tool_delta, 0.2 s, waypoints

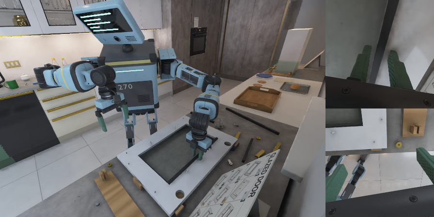R -225 348 543, 4 100 -3, -60 0 -80, 110. L 144 559 530, 0 100 0, 68 0 -73, 28. Base. Camera 610, -2 47 88, 100 5 0

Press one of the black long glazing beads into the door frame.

R500500500 L499500501500500500500 B500500500
